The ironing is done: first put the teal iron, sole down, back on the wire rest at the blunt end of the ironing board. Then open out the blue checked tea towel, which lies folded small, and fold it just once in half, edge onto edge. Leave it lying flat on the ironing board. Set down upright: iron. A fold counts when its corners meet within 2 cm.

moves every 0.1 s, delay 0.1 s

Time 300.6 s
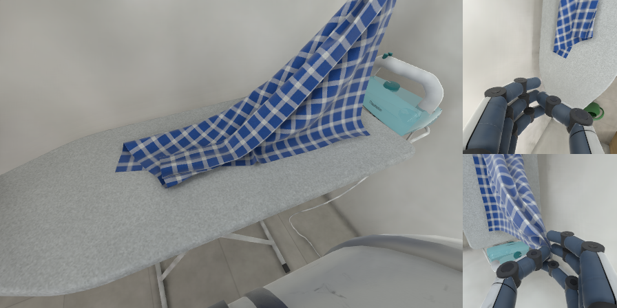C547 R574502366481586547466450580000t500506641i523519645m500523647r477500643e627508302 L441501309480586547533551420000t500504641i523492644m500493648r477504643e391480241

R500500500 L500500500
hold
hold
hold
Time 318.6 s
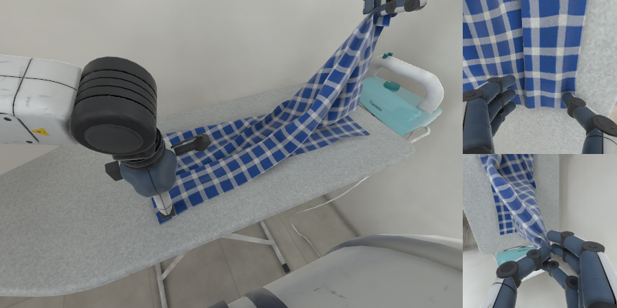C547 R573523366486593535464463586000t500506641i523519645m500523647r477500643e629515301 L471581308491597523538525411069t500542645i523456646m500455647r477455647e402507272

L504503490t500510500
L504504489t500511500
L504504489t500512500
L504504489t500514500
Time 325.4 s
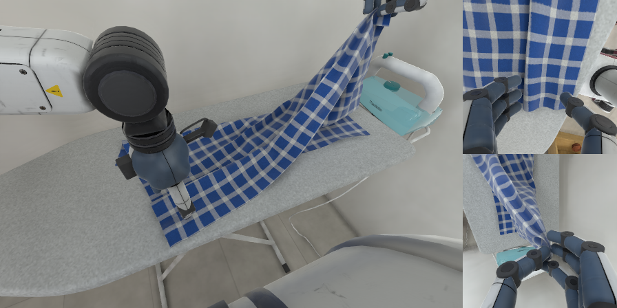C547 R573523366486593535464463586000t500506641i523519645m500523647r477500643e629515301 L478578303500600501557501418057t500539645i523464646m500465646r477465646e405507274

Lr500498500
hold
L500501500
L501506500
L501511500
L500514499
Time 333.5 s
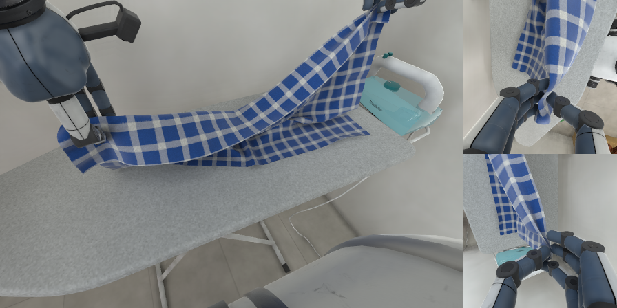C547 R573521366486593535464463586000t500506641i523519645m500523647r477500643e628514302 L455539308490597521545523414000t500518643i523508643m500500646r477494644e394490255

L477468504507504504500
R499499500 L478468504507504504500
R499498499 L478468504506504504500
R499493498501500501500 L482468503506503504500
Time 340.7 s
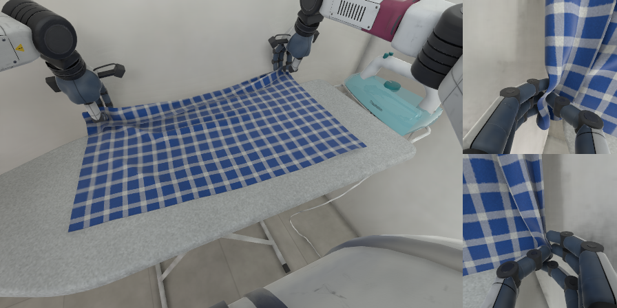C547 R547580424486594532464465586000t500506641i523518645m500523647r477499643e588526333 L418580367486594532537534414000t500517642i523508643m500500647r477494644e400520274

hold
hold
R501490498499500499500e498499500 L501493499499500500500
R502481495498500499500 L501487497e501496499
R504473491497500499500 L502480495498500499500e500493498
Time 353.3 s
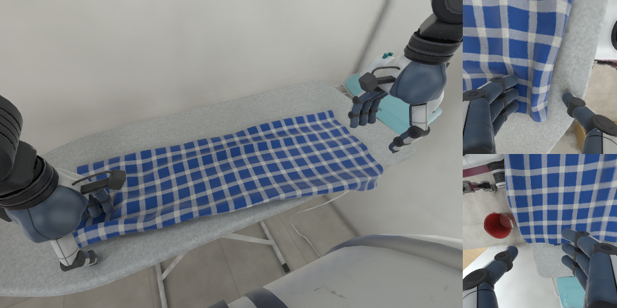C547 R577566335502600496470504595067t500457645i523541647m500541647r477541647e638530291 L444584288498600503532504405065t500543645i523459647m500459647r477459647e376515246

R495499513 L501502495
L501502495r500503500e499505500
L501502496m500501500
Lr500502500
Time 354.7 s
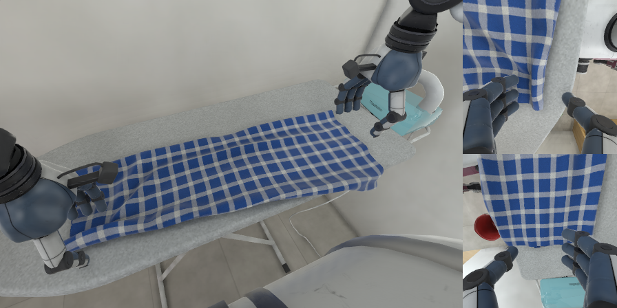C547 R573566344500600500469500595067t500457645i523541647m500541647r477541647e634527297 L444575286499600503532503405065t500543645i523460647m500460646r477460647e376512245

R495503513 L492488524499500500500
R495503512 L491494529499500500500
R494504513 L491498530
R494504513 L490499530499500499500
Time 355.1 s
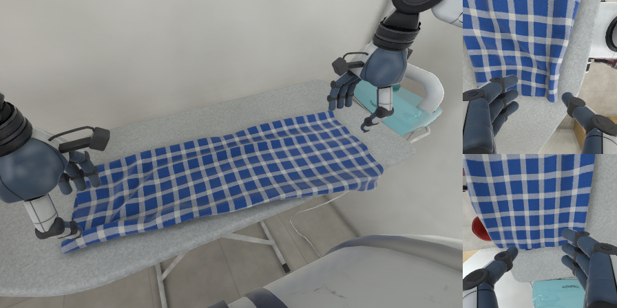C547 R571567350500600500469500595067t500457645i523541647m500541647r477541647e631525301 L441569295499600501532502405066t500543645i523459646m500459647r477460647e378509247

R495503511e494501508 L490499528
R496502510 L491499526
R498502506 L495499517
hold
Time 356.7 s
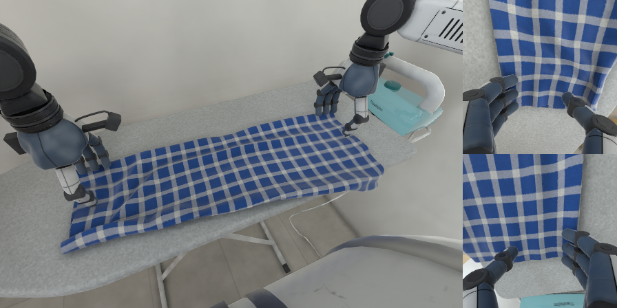C547 R568578357500600500472500596067t500457645i523541647m500541647r477541647e628526305 L436579311499600499535499406066t500543645i523459646m500459647r477460647e382515254

R500512500 L500513500
R500508500 L500508500
L500503500
hold
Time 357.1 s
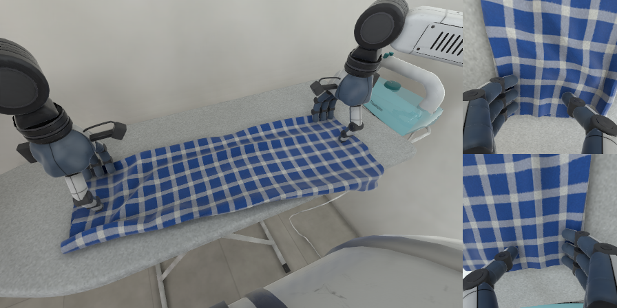C547 R568583357500600500472500596067t500457645i523541647m500541647r477541647e628527305 L436583311499600500535500406066t500543645i523459646m500459647r477460646e382517255

hold
R500502500501500500500 L500502500501500500500r500499500e499505499
R500503500 L500503500i500500501
hold
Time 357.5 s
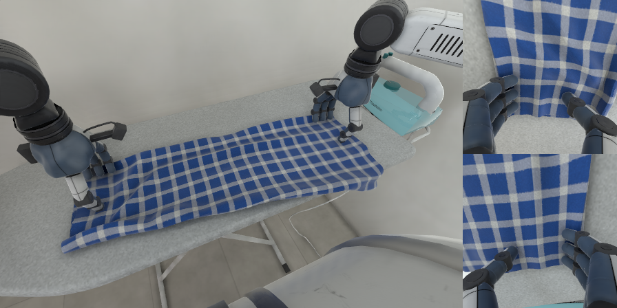C547 R568584358500600501471499596067t500457645i523541647m500541647r477541647e628527305 L436584311499600501535501406066t500543645i523459646m500459647r477459646e381518255

Ri500500499
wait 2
Rt500505500i500495500m500495500r500495500 Lt500495500i500505500m500505500r500505500
hold
R500503500i500495501 Lm500505500
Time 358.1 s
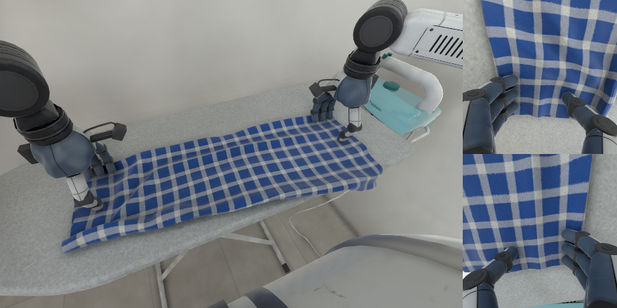C547 R568584358500600501471499596065t500458645i523539646m500540647r477541647e628527305 L436584312500600501535501406064t500543645i523460647m500461647r477460646e381518255

Rt500505500i500495500m500495499r500495500 Lt500495500i500505500m500505500r500505500
Rt500505500i500495500m500495500r500495500 Lt500495500i500505500m500505500r500505500
Rt500505500i500495500m500495500r500499500 Lt500499500i500505500m500505500r500505500
R500502501t500505500i500495500m500495500 Li500505500m500505500r500505500
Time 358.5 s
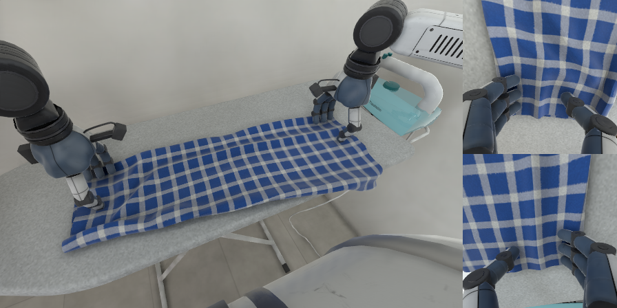C547 R568584358500600501471499596058t500460645i523534647m500535647r477539647e628527305 L436584312500600501535501406058t500541645i523462647m500465647r477464646e381518255

Rt500505500i500495500m500495500 Li500505500m500505500r500505500
R500503501t500505500i500495500m500495500 Li500505500m500505500r500505500
R500503500t500505500i500495500m500495500 Li500505500m500505500r500505500
Rt500505500i500495500m500495500 Li500505500m500505500r500505500
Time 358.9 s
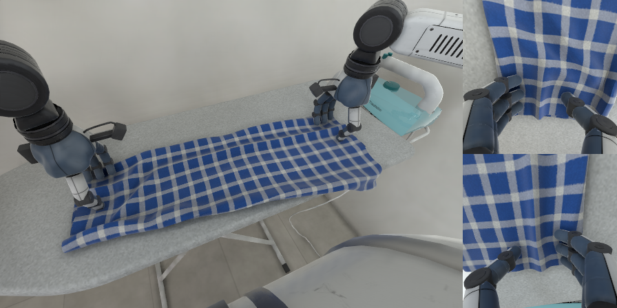C547 R568584358500600501471499596050t500463645i523529647m500531647r477539646e628527305 L436584312499600501535501406054t500542645i523465647m500469647r477468647e381518255

Rt500505500i500495500m500495500 Li500505500m500505500r500505500
Rt500505500i500495500m500495500 L500504500i500506500m500506500r500505500
Rt500505500i500495500m500494500 Lr500505500
Rt500505500i500495500m500494500 Li500506500m500506500r500505500
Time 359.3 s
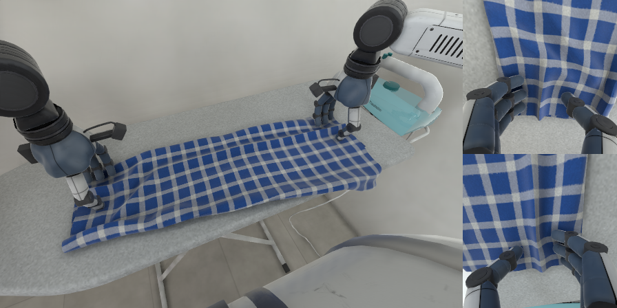C547 R568584358500600501471499596045t500465645i523525647m500527647r477539646e628527305 L436584312499600501535501406051t500542645i523468647m500473647r477471647e381518255

R500503501t500505500i500495500m500494500 Lt500499500i500506500m500506500r500505500
Rt500506500i500495500m500494499 L501504499i500506500m500506500r500505500
Ri500494500m500493499r500501500 Li500506499m500506499r500505500
Rt500506500i500494500m500493499r500501500 Li500506499m500507499r500505500
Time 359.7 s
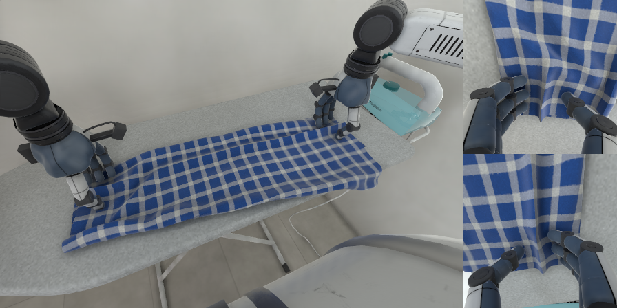C547 R568584358500600501471499596039t500468645i523520647m500524647r477539646e628527305 L436584312499600501535502407048t500542645i523472647m500476647r477476647e381518255

Rt500501500i500494500m500495500 Li500506499r500505500
Ri500493499m500495500 Li500505500m500505500r500505500
R500503500i500493499m500495500 Li500505500m500505500r500501500
Ri500493499m500495500 Li500504500m500505500
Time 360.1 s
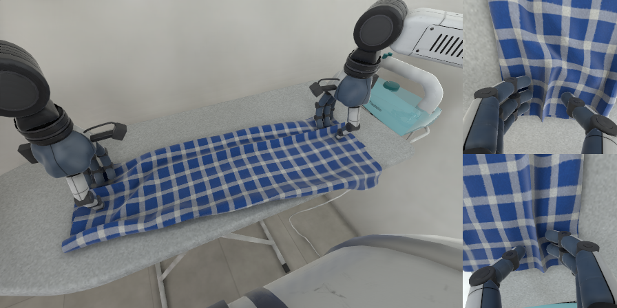C547 R568584358500600501472499596031t500469645i523516647m500517647r477539646e628527305 L436584312499600501535501406042t500542645i523478646m500482647r477477647e381518255

Ri500494500m500495500 L500503499i500505500m500505500
Ri500495500m500495500 Li500505500m500506500
Ri500494500m500494500 Li500505500m500506500
Ri500493499m500494500 L500504499i500505500m500502499
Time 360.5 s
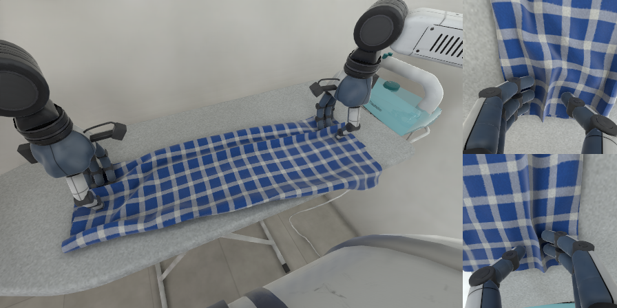C547 R568584358500600501472499596026t500469645i523511647m500512647r477539646e628527305 L436584312499600501535501406039t500542645i523483647m500484647r477477647e381518255

Ri500493499m500494499 Li500505500m500501499
Ri500493499m500494499 L501504499i500505500
Ri500494500m500494500 Li500505500
Ri500494500m500495500 Li500506500
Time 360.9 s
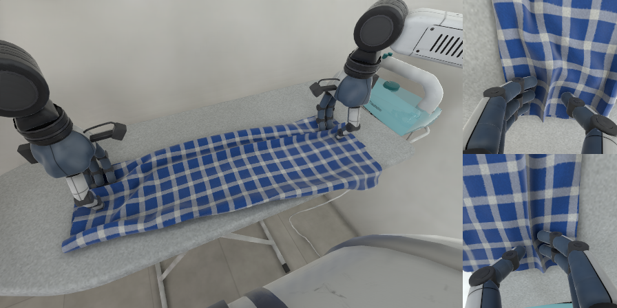C547 R568584358500600501472499596020t500469645i523505647m500506646r477539646e628527305 L436584312499600501535501406039t500542645i523487647m500485647r477477647e381518255

Rm500495500 Li500506500
Rt500505499i500497498m500498499r500497500 Lt500496500i500503499m500502500r500502500
Rt500513497i500494497m500496498r500493500 Lt500488499i500506497m500506498r500506498
Rt500520494i500491495m500493496r500490499 Lt500481497i500509496m500509497r500509497
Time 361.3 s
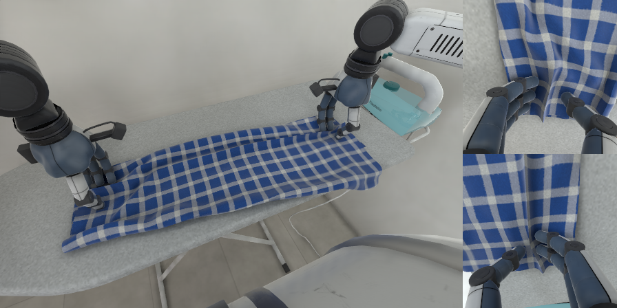C547 R568584358500600501472499596015t500470645i523502647m500502646r477538646e628527305 L436584312500600501536501407037t500541645i523490647m500486647r477478647e381518255

R500503501t500519494i500492496m500493496r500490499 Lt500480496i500509496m500509496r500510497
Rt500514496i500493497m500493497r500490499 Lt500482496i500508497m500508497r500508498
Rt500510497m500492497r500492499 Lt500487497i500507499m500507499r500507499
Rt500510497 Lt500490499i500506500m500506500r500507500
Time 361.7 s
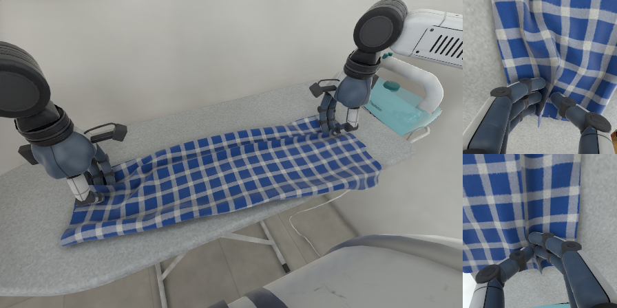C547 R568584358500600502471498596000t500483642i523493642m500500645r477530645e628527305 L436584311500600500535500406009t500523641i523499643m500496643r477488644e381518255

Rt500510497r500495500 Lt500493499i500506500m500506500r500506500
Rt500511496i500499500r500496500 Lt500494499i500506499m500507499r500506499
Lt500494499i500506499m500507499r500506499
Rt500511496r500497500 Lt500493498m500508498r500506499
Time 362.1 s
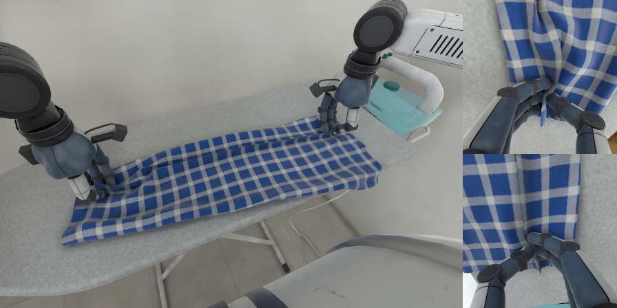C547 R568584358500600501471499596000t500484643i523492643m500500646r477524645e628527305 L436584311499600501535501406000t500517641i523506643m500500644r477495643e381518255

Lt500492498m500508498
Lm500509498r500504500
Rt500512495 Lt500491497m500509497
hold
Lt500490497r500502500
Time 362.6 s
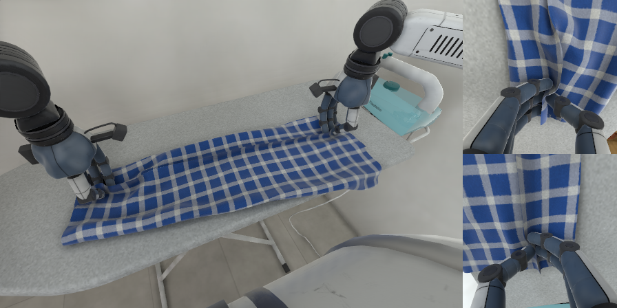C547 R568584358500600501471499596000t500484643i523492643m500500646r477523645e628527305 L436584312499600501535501406000t500518642i523509643m500501645r477501643e381518255

hold
Lt500490496
Lt500489496r500502500
hold
hold
Lr500501499
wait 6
R500499500499500500500t500508497i500504501m500495498r500501500
R500496499498500500500t500495500i500520504m500513501r500506501
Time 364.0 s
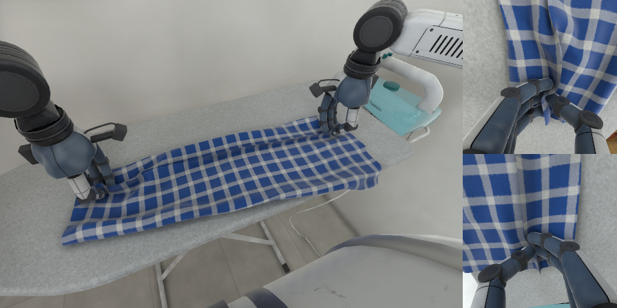C547 R568584358500600501471499596000t500484643i523492643m500500646r477523645e628527305 L436584311499600501535501406000t500517643i523509643m500500646r477504642e381518255

R500494499t500482502i500533504m500525501r500512501
R500494499t500478503i500535503m500529501r500512502
R500494499i500524501r500509501
R500494499t500489501i500517500m500516500
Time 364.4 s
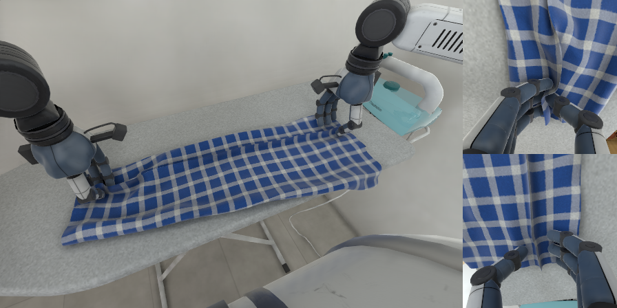C547 R568582357500600500471500596037t500470645i523524647m500524647r477533647e628527305 L436584311499600501535501406000t500517643i523509643m500500646r477504642e381518255

R501495499t500495500
R501496499
R500498499
R500499499
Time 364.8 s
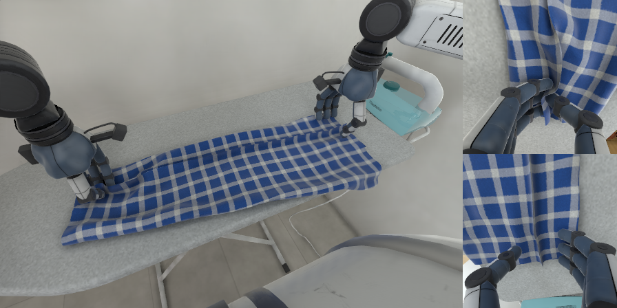C547 R569580356500600500471500596055t500463645i523536647m500535647r477536647e629527305 L436584311499600501535501406000t500517643i523509643m500500646r477504642e381518255

R500500498
hold
R500501499
R500501500
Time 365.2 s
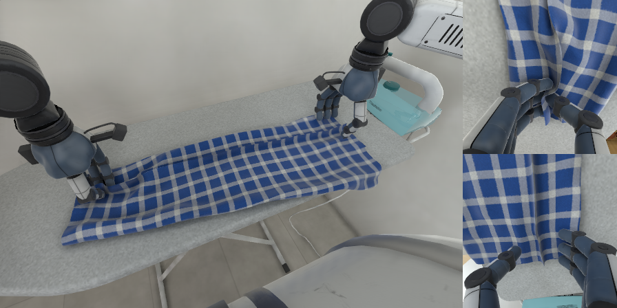C547 R569579356500600500472500596056t500463645i523536647m500536647r477536647e629527304 L436584311499600501535501406000t500517643i523509643m500500646r477504642e381518255

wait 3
R499505502499499499500
R499510503
R499513503
R500511501
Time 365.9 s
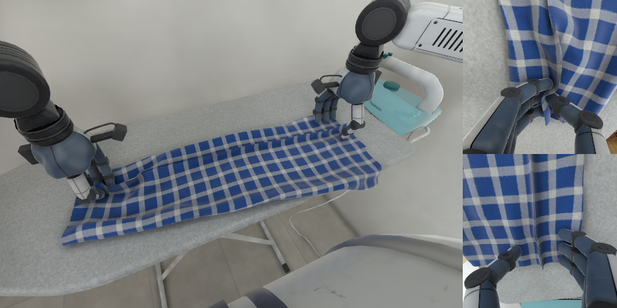C547 R568582356501600499471502596056t500463645i523536647m500536647r477536647e628527305 L436584311499600501535501406000t500517643i523509643m500500646r477504642e381518255

R500507500
hold
hold
R500503500t500503500i500497500m500497500r500498500
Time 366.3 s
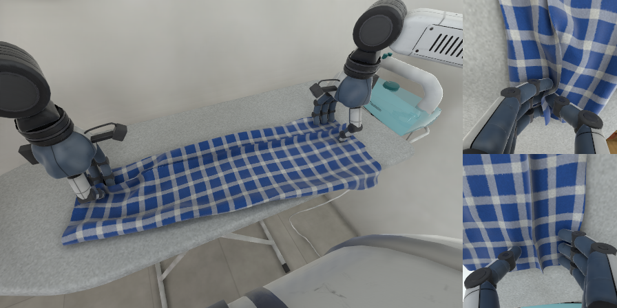C547 R568584357501600500471500596056t500463645i523536647m500536647r477536646e628527305 L436584312499600501535501406000t500517643i523509643m500500646r477504642e381518255

Rt500505500i500495500m500495500r500495500
Rt500505500i500495500m500495500
Rt500505500i500495500m500495500r500495500
Rt500505500i500495500m500494500r500495500
Rt500506500i500495500r500495500
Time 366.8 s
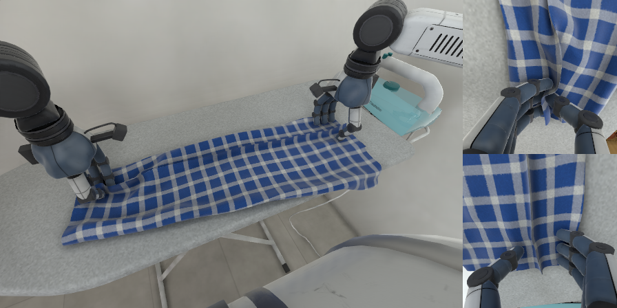C547 R568584357501600500471500596049t500467645i523533647m500533647r477534646e628527305 L436584311499600501535501406000t500517643i523509643m500500646r477504642e381518255

Rt500506500i500494500m500494500r500495500
R501502499t500506500m500494500r500495500
Rt500506500i500494500m500494500r500495500
R501503499t500506500i500494500m500494500r500495500
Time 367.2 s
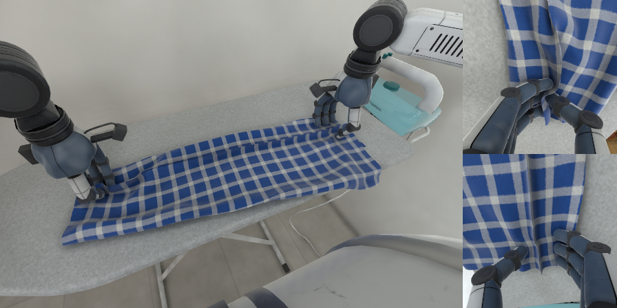C547 R568584357501600500471500596038t500473645i523529647m500528647r477531647e628527305 L436584311499600501535501406000t500517643i523509643m500500646r477504642e381518255

Rt500506500i500494500m500494500r500495500
Rt500506499i500494499m500494499r500495500
Rt500506499i500494499m500494499r500495500
Rt500506500i500494500m500494500r500495500
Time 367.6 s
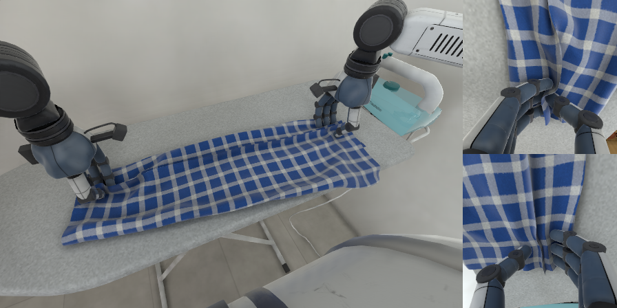C547 R568584357501600500471500596027t500479645i523523647m500523647r477527647e628527305 L436584311499600501535501406000t500517643i523509643m500500646r477504642e381518255

Rt500505500i500495500m500495500
Rt500505500i500495500m500495500r500495500
Rt500505500i500495500m500494500r500495500
Rt500505500i500495500m500494500r500495500
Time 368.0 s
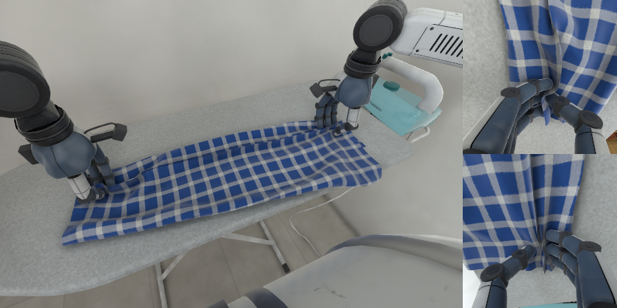C547 R568584357501600500470500596015t500485645i523517647m500517647r477525647e628527305 L436584311499600501535501406000t500517643i523509643m500500646r477504642e381518255

Rt500505500i500495500m500494500r500495500
Rt500506500i500495500m500493500r500495500
Rt500506500i500495500m500493499r500495500
Rt500506500i500495500m500498499r500495500
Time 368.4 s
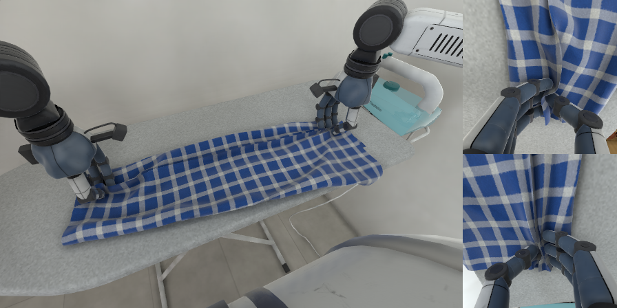C547 R568584357501600500470500596008t500489645i523512647m500514648r477521647e628527305 L436584311499600501535501406000t500517643i523509643m500500646r477504642e381518255

Rt500506500i500494500r500495500
Rt500507499i500494500r500495500
Ri500494500r500494500
Ri500493499r500494500
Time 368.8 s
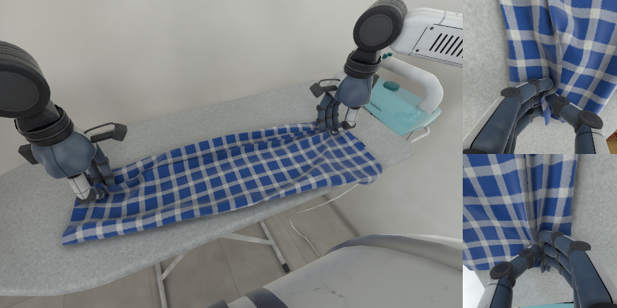C547 R568584357501600500471501596003t500493646i523508647m500514647r477517647e628527305 L436584311499600501535501406000t500517643i523509643m500500646r477504642e381518255

Rt500502499i500498499r500494500
Rr500494500
Rr500494500
Rt500504498i500497499r500498499
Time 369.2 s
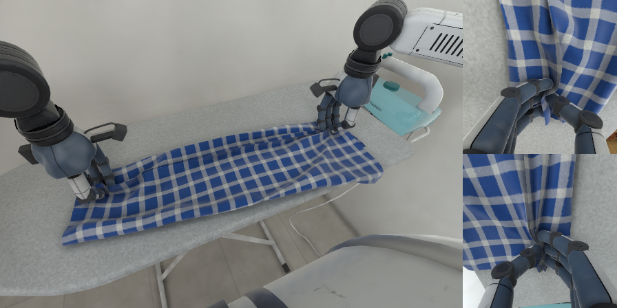C547 R568584357501600500470501596003t500495646i523506647m500514647r477511647e628527305 L436584311499600501535501406000t500517643i523509643m500500646r477504642e381518255

Rt500511495i500493498m500494498r500495498
Rt500517491i500490496m500490496r500492496
Rt500520489i500489495m500489496r500491496
hold
R500502500m500488496
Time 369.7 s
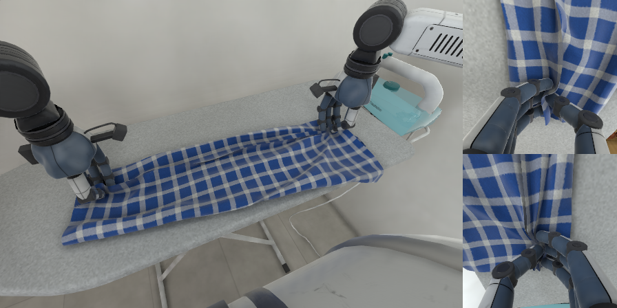C547 R568584357501600499471501596001t500497645i523503646m500515647r477506645e628527305 L436584311499600501535501406000t500517643i523509642m500500646r477504642e381518255

hold
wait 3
R501494500 L500494501
R502485500 L501485501
R502479501t500517490 L501478501
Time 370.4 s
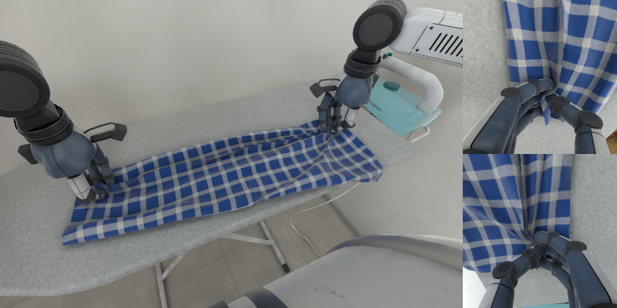C547 R569582356501600499471501596000t500498645i523501645m500516647r477504644e628526305 L437582311500600500535501406000t500516643i523509642m500500646r477504642e381517254

R502478501 L502477500
R501478501 L501477501
R502477501500500500500 L502477500500500500500
R504474498503499501500 L504473496503500501500
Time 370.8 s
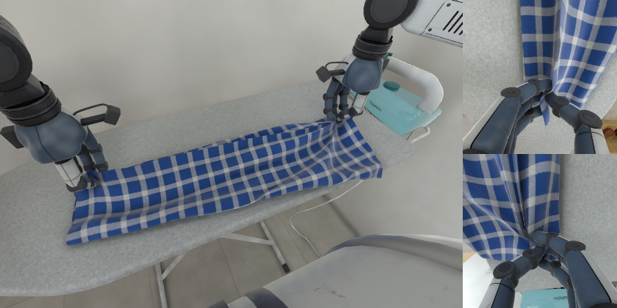C547 R569574357501600499471501596000t500499644i523500645m500516647r477503643e628525305 L437574312499600501535501406000t500516643i523509642m500499646r477504642e382513254

R505471495506498502500 L507471491506499503500
R507469493508497503500 L507469488508499503500
R507468494509497503500 L508468488508499503500
R507467494509497503500 L508468488508499503500t500490496
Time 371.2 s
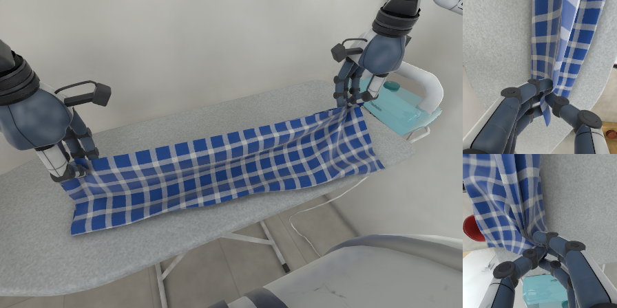C547 R571562355498600507468493595000t500499644i523500645m500516647r477503643e631524301 L439562309496600509536509407000t500516643i523509642m500499646r477504642e382506251

R507468494508497503500 L508468488508499503500
R507468493508497503500 L508468488508499503500e502484491
R507468493509498504500 L508469488508499503500
R507469491509498504500 L508470487508499504500
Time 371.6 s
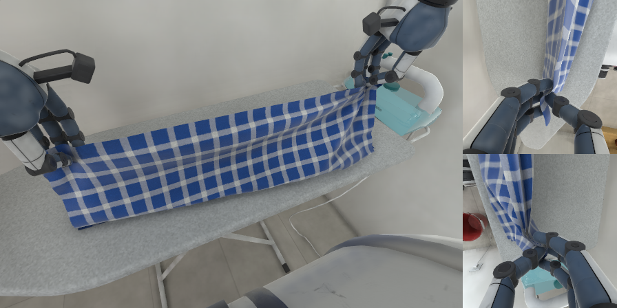C547 R574546353492597521465477591000t500499644i523500645m500516647r477503643e635525295 L443546303491597522537524410000t500516643i523509642m500499646r477504642e383497246

R508470489509498503500 L508470485508499504500
R508472486509498503500 L508471483508500504500
R508473484509499504500 L508473482509500503500
R508474483509500504500 L508473481509500504500
